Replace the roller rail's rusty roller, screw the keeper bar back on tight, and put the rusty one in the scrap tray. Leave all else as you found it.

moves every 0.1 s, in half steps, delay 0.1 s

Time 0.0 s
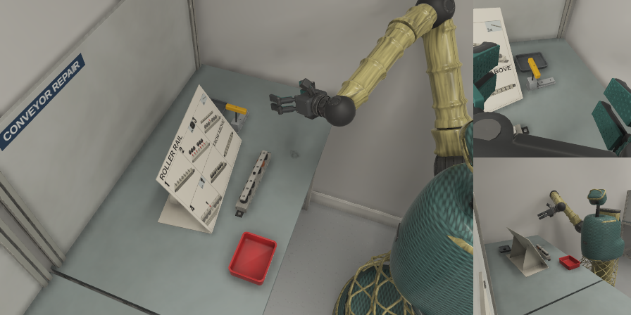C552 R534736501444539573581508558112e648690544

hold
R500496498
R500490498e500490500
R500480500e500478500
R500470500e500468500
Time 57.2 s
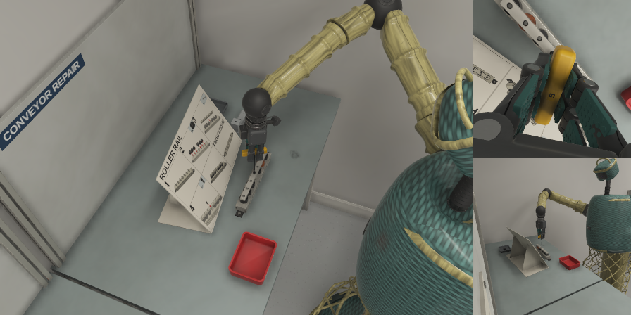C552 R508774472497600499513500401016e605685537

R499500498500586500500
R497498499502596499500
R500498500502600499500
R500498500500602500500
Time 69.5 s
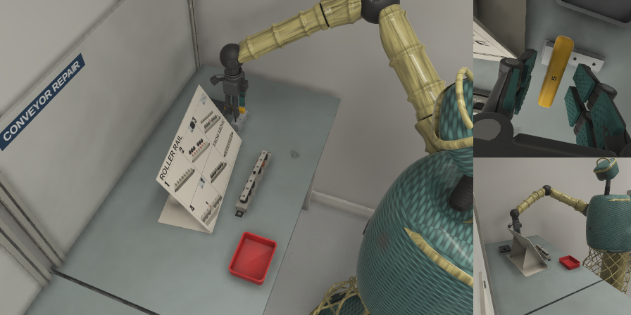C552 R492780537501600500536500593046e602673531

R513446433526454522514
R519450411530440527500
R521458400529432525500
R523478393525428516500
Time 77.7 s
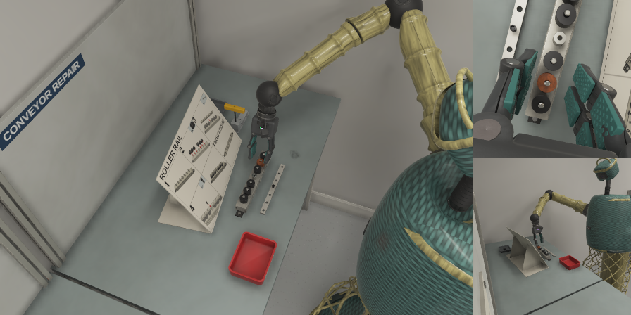C552 R514792486487594468407500537046e623689543

R499530496
R499534496
R501528497
R502524499
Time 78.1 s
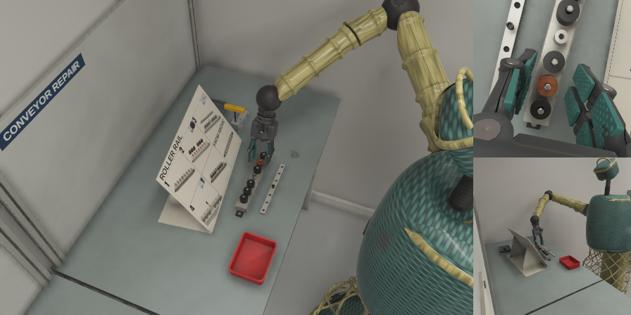C552 R513798485487594468407500537046e621691543

R502520499
R499512498
hold
hold
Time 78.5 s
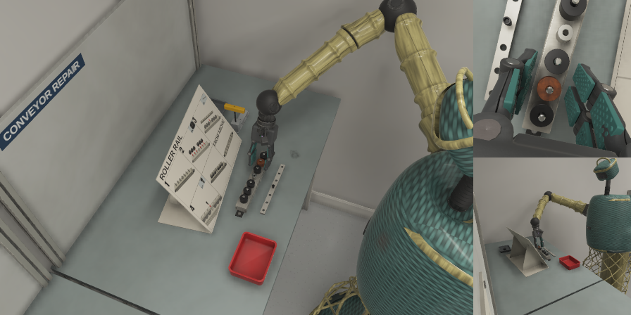C552 R513801485487594468407500537046e620693543

R500498500500500500460
R500500500500500500460
R500500500500500500460
R499500498500500500468
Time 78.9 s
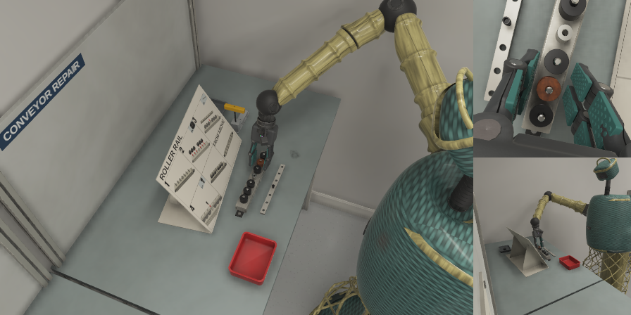C552 R513801485487594468407500537032e620693544

hold
hold
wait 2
R500480500
R499462498
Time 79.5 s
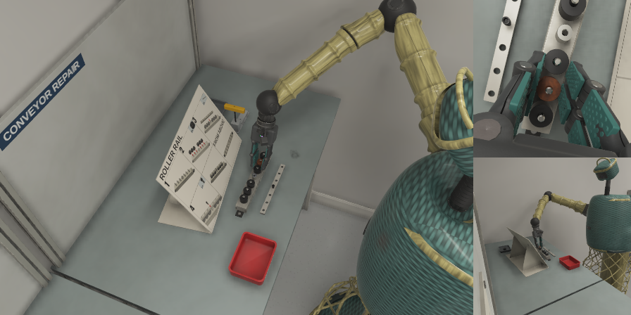C552 R513801485487594468407500537028e620692543

R500454494500502500500
R498456484500506500500
R495466455501514497500
R492478424503524497500
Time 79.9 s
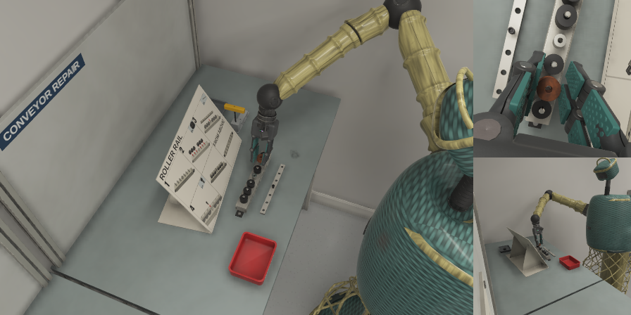C552 R513791483486594469409500541028e621686542

R489486399504532499500
R489488387502536499500e423420446
R490490384502536499500
R490494386501536497500
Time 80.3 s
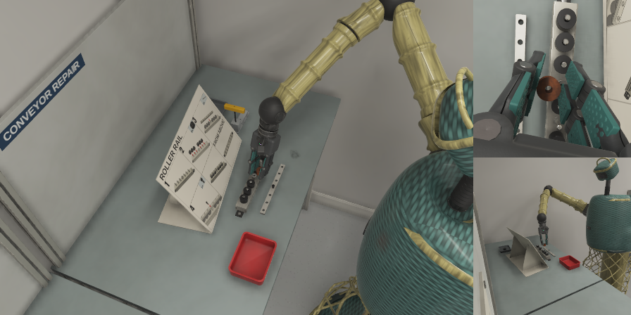C552 R511789460481595475421500562028e604669530

R490498386502536499500
R490502390500536500500
R491504394498534501500
R493506398499534503500
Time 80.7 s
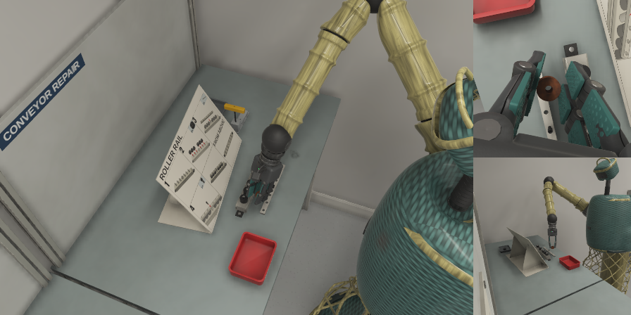C552 R509789436475595482441500581028e582651506

R492508400501534502500e418476409
R492510396499532503500e422510438
R490512401497532503500
R491514405497532503500
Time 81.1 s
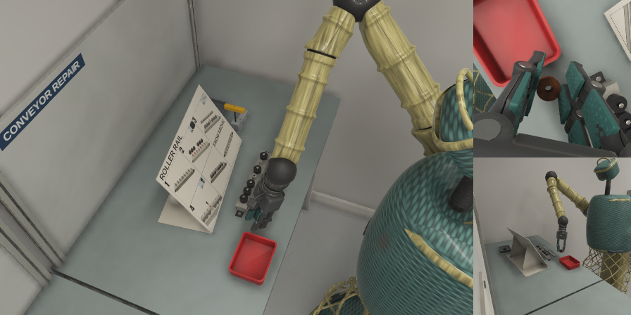C552 R508791413470595489463499593028e564649487

R491512416499528503500
R493508438499520503500
R497504465498512501500
R501502487498504501500
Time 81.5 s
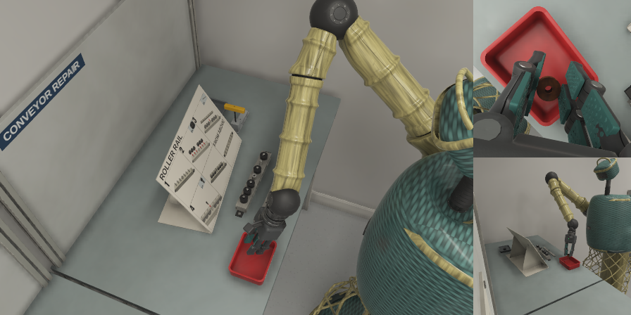C552 R506794397467594494481499598028e554653478

hold
hold
hold
R493516503
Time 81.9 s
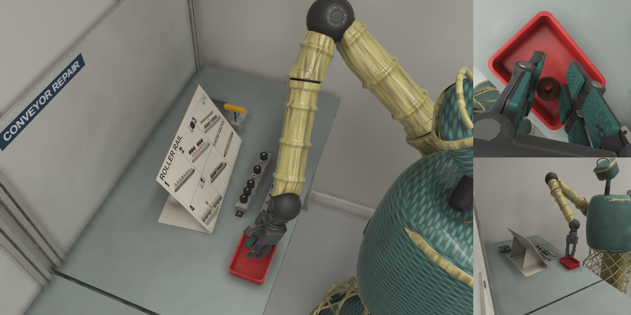C552 R506794396467594494482500598028e553653478

R487534505
R491546504
R496548501
R500538500
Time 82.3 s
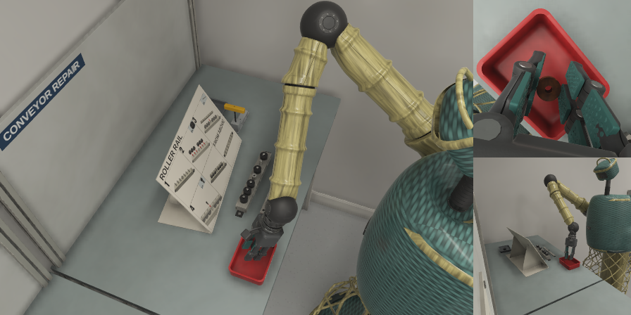C552 R504802397467594494482500598028e547661479

R502524499
R502516499
R502514499
R500508500
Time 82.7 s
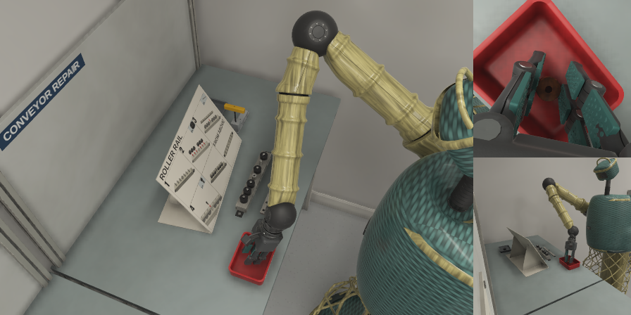C552 R504807397467594494482500598028e545666479

hold
hold
R500500500500500500514
hold
